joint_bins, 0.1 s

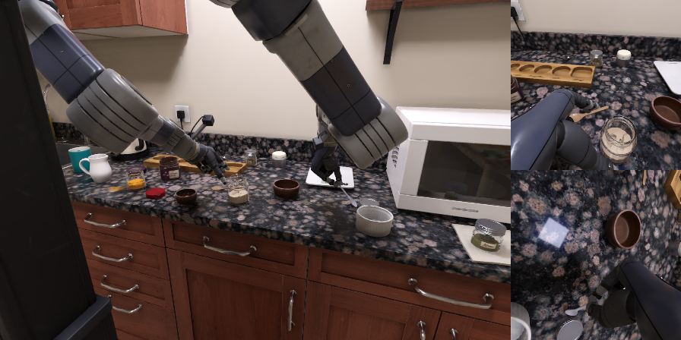R joints 48 44 -71 68 36 -69 -66, 546 -328 82, 15 -60 -78, 31 78 -54, 0, tips 15 39 124, 17 51 125, 7 45 62, -10 43 56, -22 42 51. L joints 86 -50 -58 93 6 -34 -18, 471 12 97, 25 -53 -81, -91 -41 -1, 92, tips 16 8 124, 24 -98 127, 6 -101 126, -10 -41 66, -21 -39 60. Torso joints 825. Base. Camera -262 -352 409, 88 31 -35, 33 -94 -1

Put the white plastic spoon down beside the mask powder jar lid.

127 126 127 126 126 131 128 0 128 128 128 128 128 128 128 128 128 128 128 128 128 128 128 128 128 128 128 128 128 128 245 128 128 128 128 128 128 128 128 128 128 128 128 128 128 128 128 128 128 128
